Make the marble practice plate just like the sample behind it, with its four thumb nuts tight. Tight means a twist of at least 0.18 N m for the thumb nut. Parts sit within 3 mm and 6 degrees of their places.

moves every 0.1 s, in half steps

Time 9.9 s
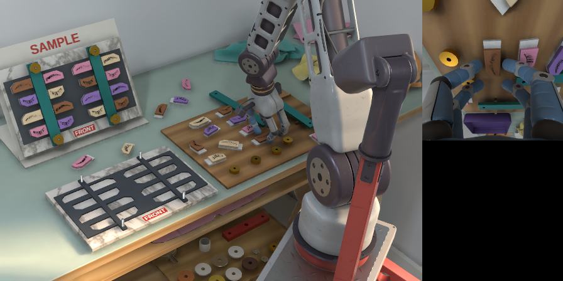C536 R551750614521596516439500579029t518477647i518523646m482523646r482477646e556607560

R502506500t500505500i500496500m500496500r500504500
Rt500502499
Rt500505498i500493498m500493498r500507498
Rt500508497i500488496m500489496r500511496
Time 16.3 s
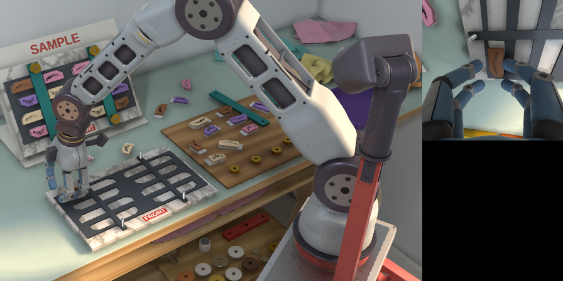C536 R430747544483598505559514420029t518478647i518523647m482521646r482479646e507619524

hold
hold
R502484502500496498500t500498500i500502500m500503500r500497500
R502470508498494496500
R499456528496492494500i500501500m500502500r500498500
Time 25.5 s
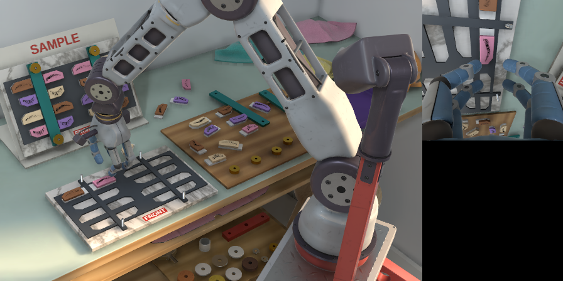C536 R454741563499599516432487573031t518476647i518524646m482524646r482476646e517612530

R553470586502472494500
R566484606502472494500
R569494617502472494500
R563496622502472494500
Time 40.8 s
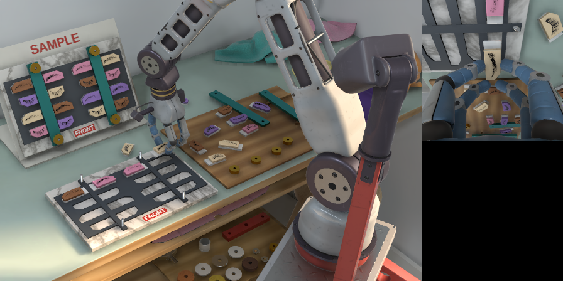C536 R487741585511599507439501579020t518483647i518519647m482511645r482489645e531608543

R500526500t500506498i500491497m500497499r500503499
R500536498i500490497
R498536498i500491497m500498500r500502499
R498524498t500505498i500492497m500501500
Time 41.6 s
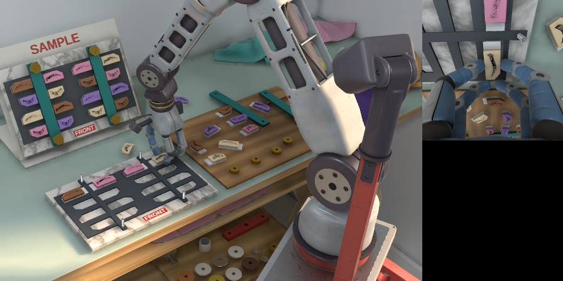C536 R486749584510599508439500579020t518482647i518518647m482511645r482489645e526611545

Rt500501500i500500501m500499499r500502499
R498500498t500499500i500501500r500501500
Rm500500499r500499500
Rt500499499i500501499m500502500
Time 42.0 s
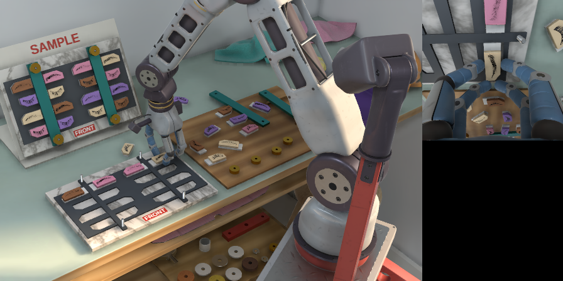C536 R486749584510599508439500579023t518481647i518520647m482510644r482490644e526611545

Rt500499499r500498500
Rt500496500i500504500m500504501r500495501
Rt500497500i500503500m500505500r500494500
Ri500501500m500504500r500496500
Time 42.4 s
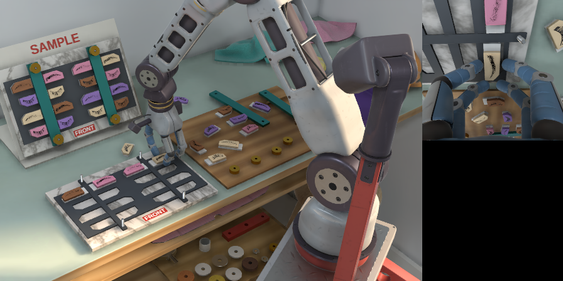C536 R486749584510599508439500579029t518478647i518523647m482514645r482486644e526611545

Ri500499500r500498500
R500500500506500506500m500502501r500499501
R502498500515498517500m500504501r500496501
R500496500517496519500m500504501r500495501
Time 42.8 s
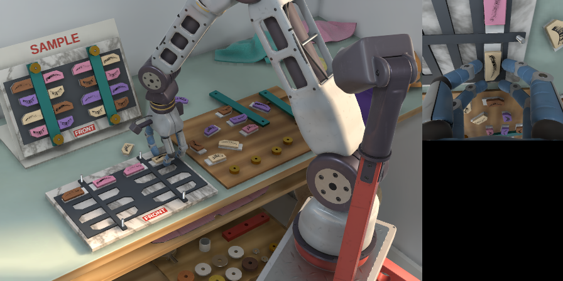C536 R486749584505599513439493579028t518478646i518522647m482517645r482483645e528610543

R498496504510498512500m500504501r500496501
R490498510r500497501
R490498512500500502500m500502501
R492496510
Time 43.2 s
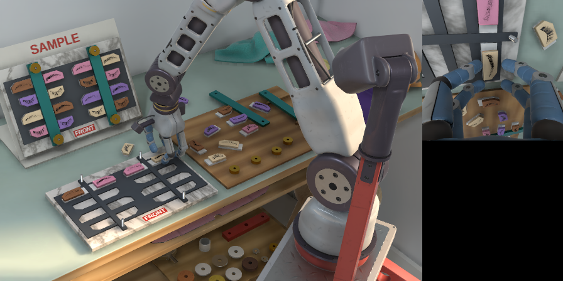C536 R484748585500599517438486578028t518478646i518522647m482521646r482479646e529609542

R500490502
R502488496t500501500
Rt500502500
Rt500501500
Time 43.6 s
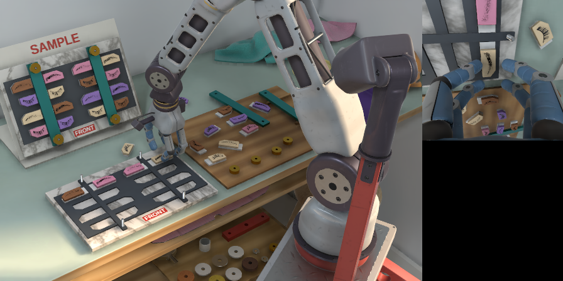C536 R484746585499599517438486577028t518478647i518522647m482522646r482479646e530608542

hold
hold
R502484504498508498500t500498500i500502500m500502500r500497500
R502468512498518498500
R505456538496528498500
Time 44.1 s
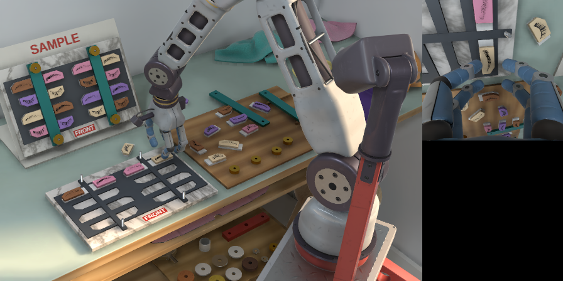C536 R485743586501599516443487581030t518477647i518523647m482523646r482477646e531607541

R509458566494534498500
R514466600494538498500
R517478619494538498500
R517490633494538498500
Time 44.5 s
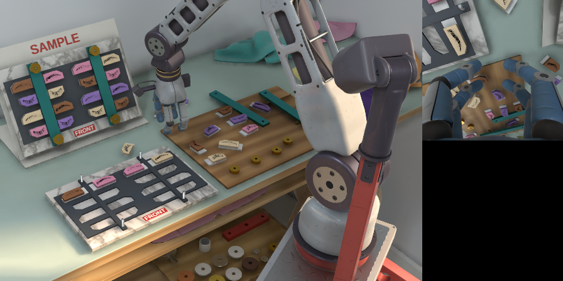C536 R487736604505599511465492593031t518476647i518524647m482524646r482476646e534609549

R517496637494538500500
R519504639494540500500
R521512639494540500500
R515524638494538500500
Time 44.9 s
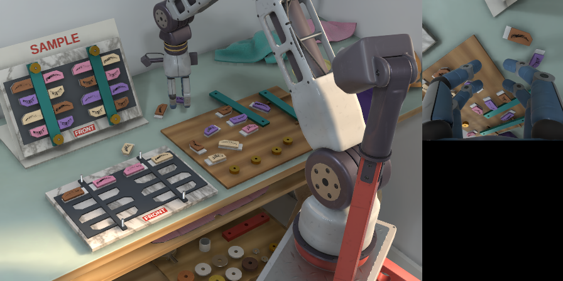C536 R492737631507600504492497600031t518476647i518524647m482524646r482476646e533620567

R511532630496536500500
R508534606496530502500
R507528574498522502500
R504516540500512500500
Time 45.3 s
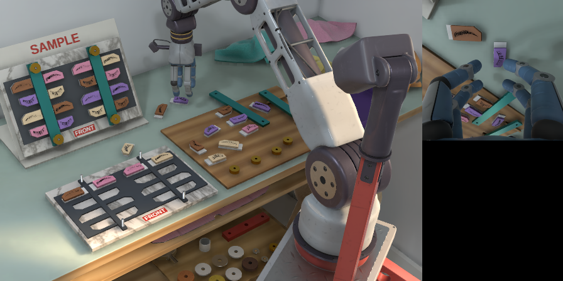C536 R494742652507600499511500599031t518476647i518524647m482524646r482476646e533636582

hold
hold
hold
hold
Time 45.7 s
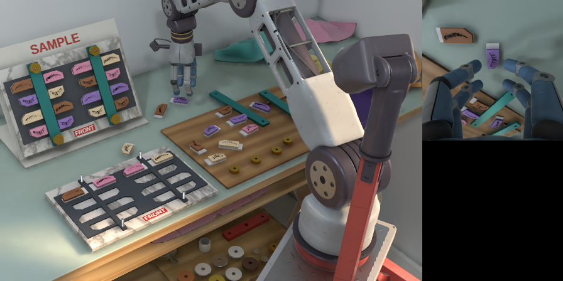C536 R494744655507600499515500599031t518476647i518524647m482524646r482476646e532638583

hold
R502520500500502500500
R506540502
R506548502500502500500
R504536500t500502500i500498500m500499500r500501500
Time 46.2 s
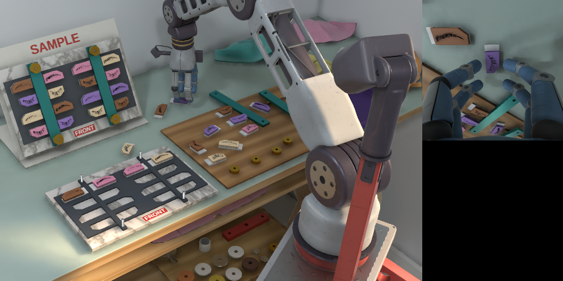C536 R495749655507600499516500599031t518476647i518524647m482524646r482476646e532640585

R500524500t500505500i500495500m500495500r500504500
R500514500
R500506500t500505500i500495500m500495500r500504500
Ri500496500m500496500r500504500
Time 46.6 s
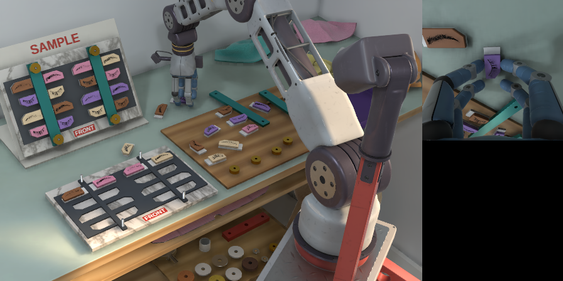C536 R495753655507600499516500599023t518481647i518520647m482520646r482479646e531642586

Rt501500500i500499500r500504500
Rt500503499i500496499m500498499r500502500
Rt500506498i500491497m500493498r500505498
R500492498500490500500t500509496i500487495m500490496r500509496
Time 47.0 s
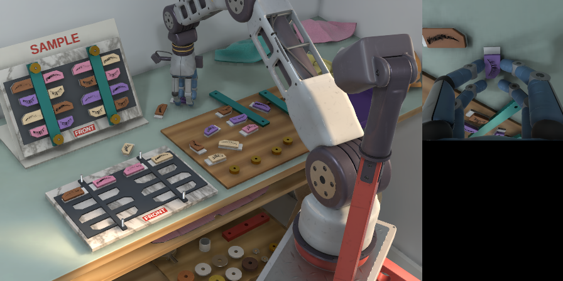C536 R495753655507600499516500599020t518482647i518519647m482515646r482483646e531642586

R500476498500470500500t500509497r500508497
R496454488500444500500t500509497i500487496m500494498r500506498
R489440472500420498500r500502500
R476436447500404498500m500499500
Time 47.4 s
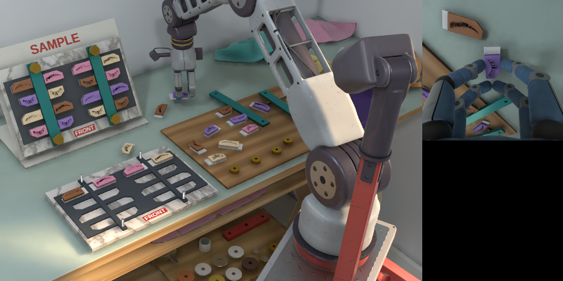C536 R494745652507600502481500598019t518483646i518518647m482506643r482491643e532636581

R461446417500398498500
R450460392500398498500
R445476380500398498500t500508497i500488496m500501500
R445488378500398498500i500489496r500499500
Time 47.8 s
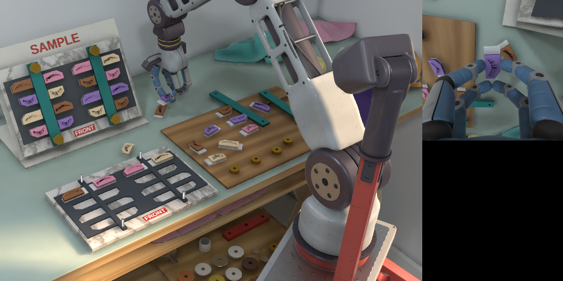C536 R486737636506600506427500569019t518483646i518518647m482506643r482491643e530622567

R445494380500396500500t500507498m500502501
R445496380500396500500m500501500
R445498380500398500500t500508497i500488496m500499500r500501500
R445500378500398500500
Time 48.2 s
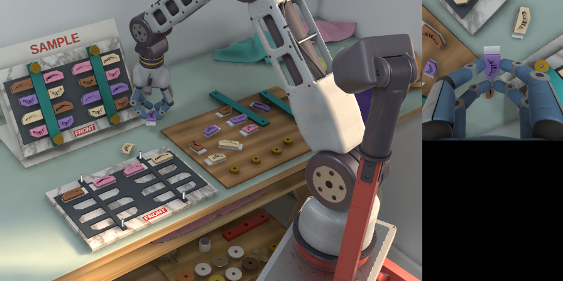C536 R473736609500599510400500494019t518482647i518518647m482508643r482490643e528614553

R445500380500398500500
R447500378500398502500
R447498376500398502500t500507498i501490497m500501501r500499501
R445498376500398502500i501490497m500502501r500498501
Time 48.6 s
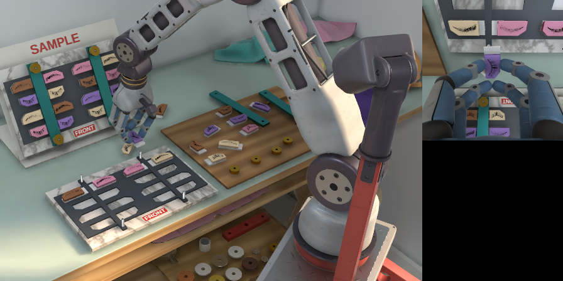C536 R462736584493599508428500430019t518483647i518518647m482507643r482491643e526610541

R441502380500396502500
R441506380498396502500t500506498i501492497m500503500r500497500
R441504378498398502500t500505498i501493498m500504501r500496501
R441506378500398502500t500504499i501494498m500504501r500496501
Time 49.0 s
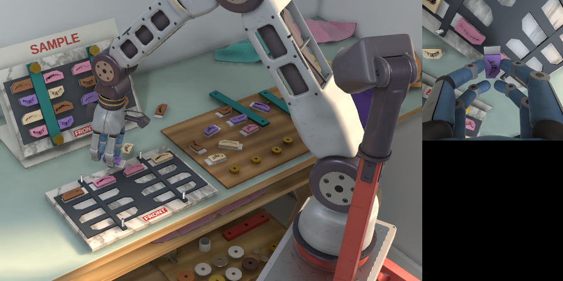C536 R450736559488599501492500400020t518483647i518518647m482510644r482488644e521610531

R441510380500396502500t500506498i501491497m500500501r500499500
R448518396498408500500t500509497i501488496m500495498r500504498
R461522419498428500500i501487496r500506498
R476522451498454502500i501487496
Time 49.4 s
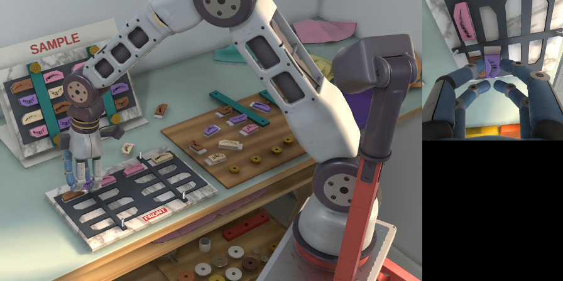C536 R439740538490599494553500415019t518483647i518518647m482508643r482489643e513614524

R489512478498478502500t500508497i501488496m500499500r500501500
Rt500507498i501490497m500502501r500498501
Rt500505498i501492497m500504501r500496501
Ri501494498m500505502r500495502
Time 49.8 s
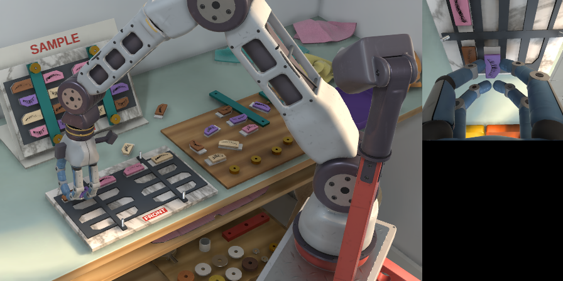C536 R438741535490599492561500420019t518482647i518518647m482508644r482490644e512615524

R500502500t500503499i501496499m500505502r500494502
R504514496504500502500t500506498i501492497m500501500r500499500
R506528494506498504500t500508497i501488496m500495498r500505498
R506532494t500509496i501486495m500493497r500507497
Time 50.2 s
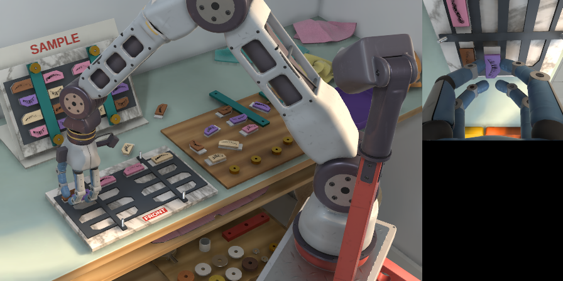C536 R438744535488599494561502421020t518483647i518518647m482511644r482487644e511615523

R504528498502500502500t500510496i501485494m500493497r500507497
R504518500i501485495m500496499r500504499
R504508504i501485495r500502500
R504502504i501486495m500499500r500501500
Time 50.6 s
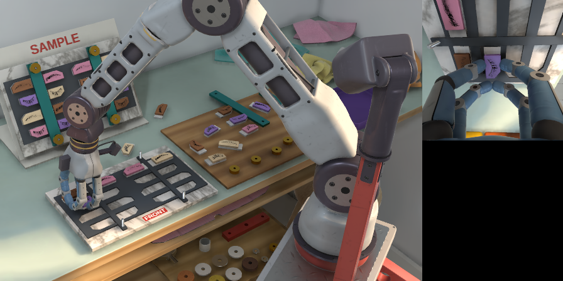C536 R439748535488599495561504421019t518483646i518518647m482506643r482492643e510616523

R506500504t500507498i501489497
R506502502t500502499i500496499m500500499r500501500
Rt500500499i500501500m500501500r500500499
Rt500499500r500499500
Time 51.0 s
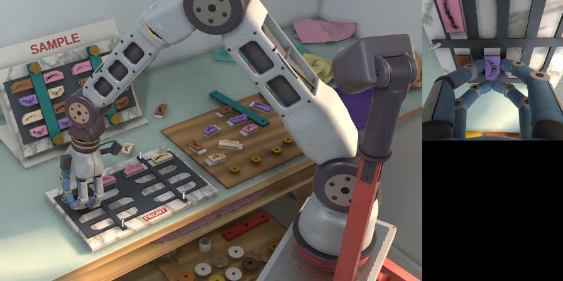C536 R440748535487599495561504421021t518482646i518519647m482507643r482492643e510616523

Ri500501500m500501500r500498500
Rt500499500i500501500m500501500
Rt500498500i500503500m500503500r500497500
Rt500497499m500504500r500497500
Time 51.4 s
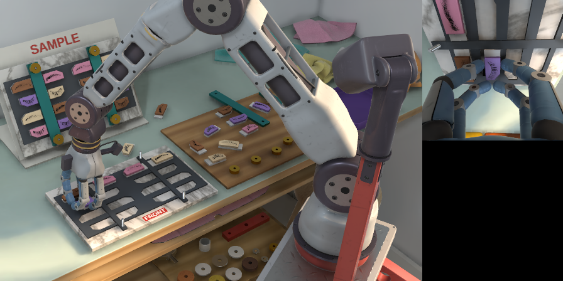C536 R440748535488599495561504421024t518480647i518521647m482508643r482490643e510616523

Rt500498500m500505501r500495501
Rm500509502r500493502
R500500500502500500500m500509503r500493503
R502500500512502504500m500508503r500494503
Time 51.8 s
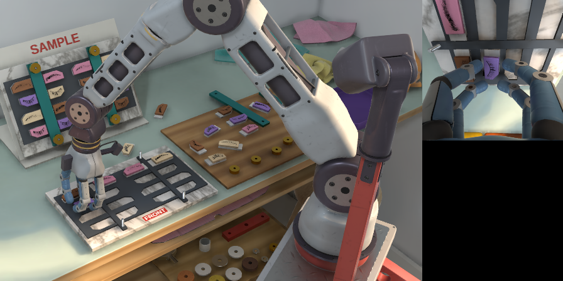C536 R440748535488599495561504421028t518478646i518523647m482516645r482483645e510616523

R502500498520504509500i500499500m500505502r500496502
R496500498m500503501r500497501
R492500504506502504500
R490498510
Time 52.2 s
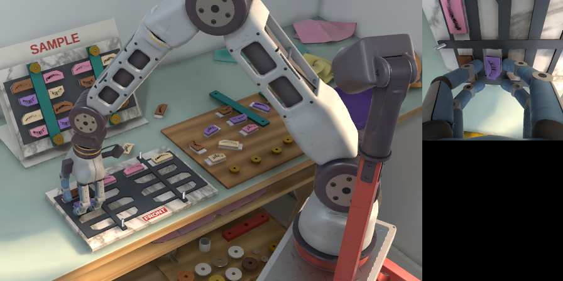C536 R439748536484599505559514420028t518478647i518522647m482521646r482479647e511615521

R492496510
R496492504
R502488496
R504490494
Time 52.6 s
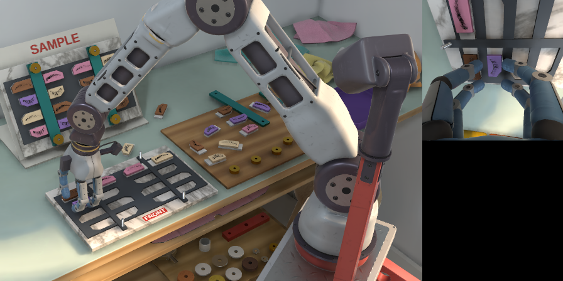C536 R439747536483598505559514420028t518478647i518522647m482521646r482478647e511615521

hold
hold
hold
R500486504498518500500t500498500i500502500m500503500r500498500
R500472510498542500500
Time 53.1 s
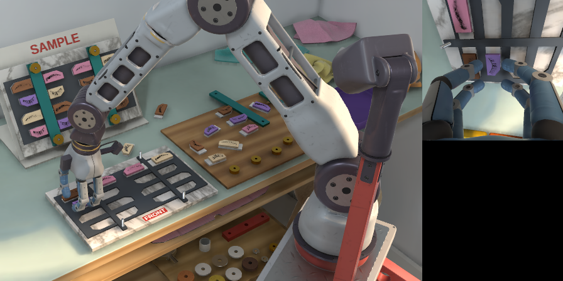C536 R439746536484599505558514420028t518478647i518522647m482521646r482478647e512614520

R505460528496568498500m500502500r500498500
R512460548494588498500
R523466575494598500500
R532476595496600500500
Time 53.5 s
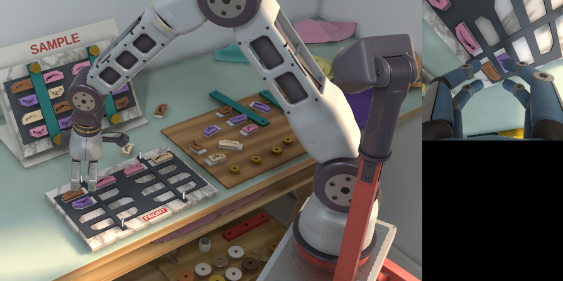C536 R442738545488599510504510401031t518476647i518524647m482524647r482476647e516611523

R534488607496600502500
R534492609496600502500
R536498609496600504500
R538502609496600504500
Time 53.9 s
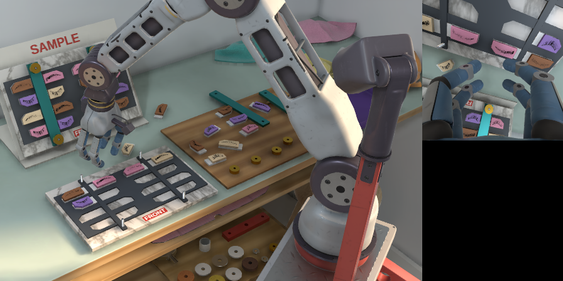C536 R449736567495599512439506421031t518476647i518524647m482524647r482476647e518612532

R538506607498600504500
R536512605498600504500
R534518603500600506500
R534526599500596506500
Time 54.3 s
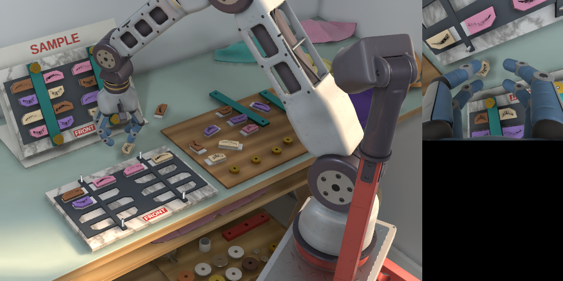C536 R457738588500599512402503480031t518476647i518524647m482524647r482476647e519615543

R527526579502580504500
R520522555502560502500
R511514528502532502500
R504506512502512502500
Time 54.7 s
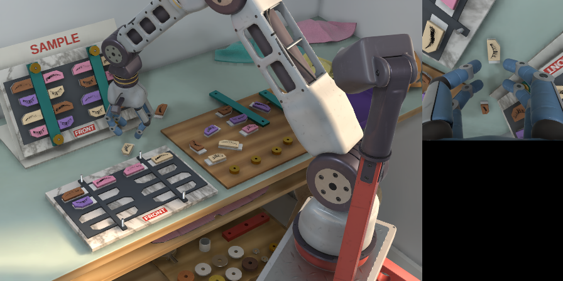C536 R462743601503599512403500523031t518476647i518524647m482524647r482476647e518620550

hold
hold
hold
hold
R496522496500496500500
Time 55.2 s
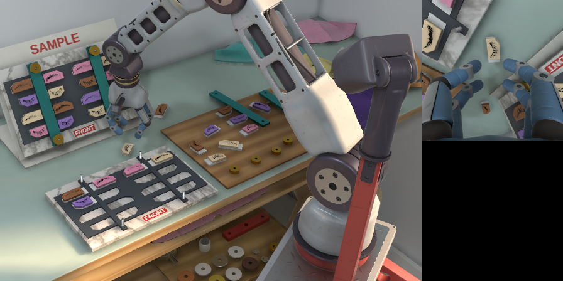C536 R462743601503599513403500524031t518476647i518524647m482524647r482476647e518620550

R494544492500494500500
R494552492
R496540496t500502500i500497500m500498500r500502500
R498528498t500505500i500494500m500495500r500505500
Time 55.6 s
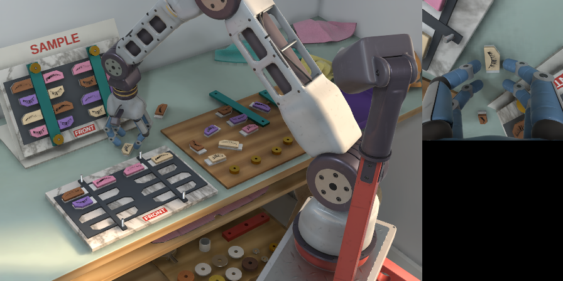C536 R461750600503599513402500521031t518476647i518524647m482524647r482476647e515624552

R500518500r500505500
Rt500505500i500495500m500495500r500505500
Rt500502499i500496498m500498499r500503499
Rt500505498i500492497m500494498r500507498
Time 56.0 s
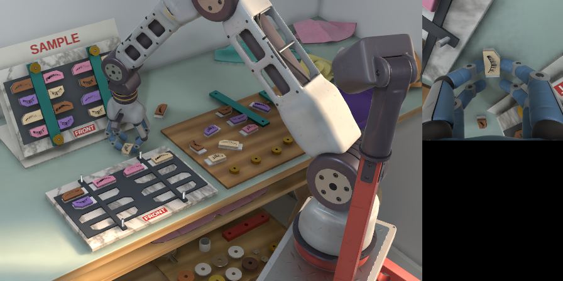C536 R460753600503599513402500521021t518481647i518519647m482518646r482482647e514625553

Rt500508497i500487495m500490496r500510496
Ri500488496
R500494500i500488496m500494498r500506498
R500484498t500508497
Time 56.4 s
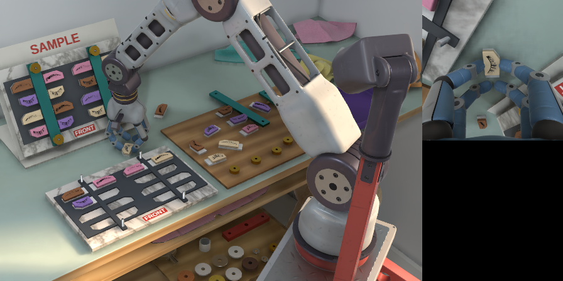C536 R460753600503599513402500521019t518482646i518517646m482509643r482491643e514625553

R500468492500488500500
R499456484498470500500
R499446472498446500500
R498442456498422498500
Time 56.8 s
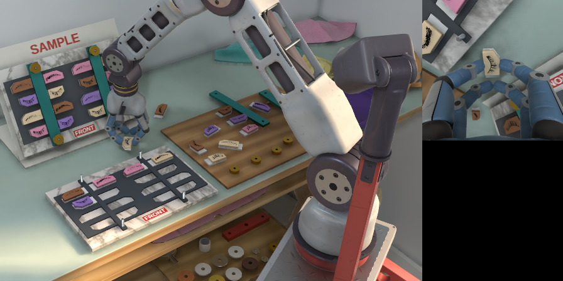C536 R460745597500599512400500502019t518482646i518517646m482508643r482493643e518619549

R496446438498408498500
R491460426498402498500
R489476422496400498500
R485490421496400498500
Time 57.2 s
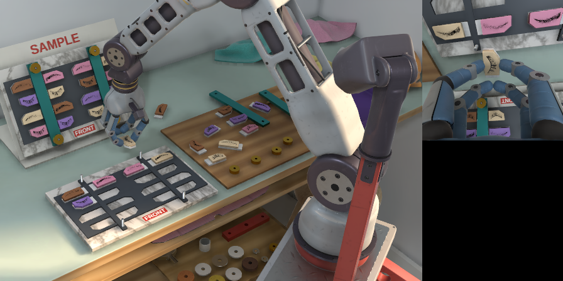C536 R458736583494599509420501440019t518482646i518517646m482508643r482493643e523612540

R485498419498400498500
R483502413498400498500
R485506411498400498500
R485512415498400498500
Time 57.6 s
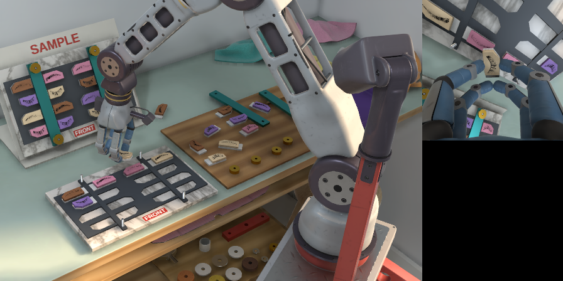C536 R455737565491600502477500403019t518482646i518517646m482508643r482493643e523610534

R487516418500400498500
R487520422500400498500
R489522428500412498500
R492518444500430498500
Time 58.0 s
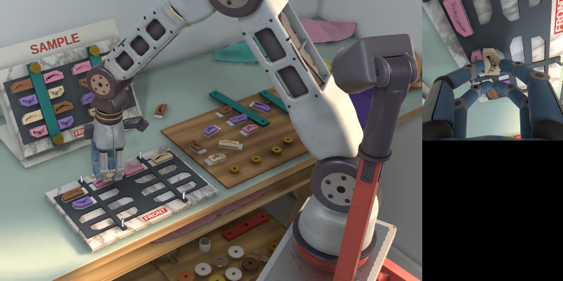C536 R452740549493600497543500410019t518482646i518517646m482508643r482493643e519611529

R497510464500454498500
R497504484500478500500
hold
R500500500
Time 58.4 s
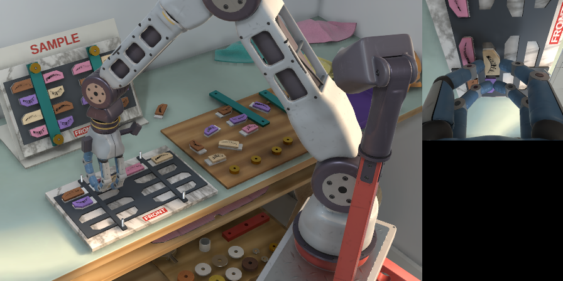C536 R452742545494600496561500421019t518482646i518517646m482508643r482493643e517611527

hold
R500502500t500510497i500486495m500497499r500503499
R504516500504500502500t500516494i500478491m500489495r500511495
R508530500508500504500t500519492i500474489m500486493r500514493
R508534500508500504500m500487494
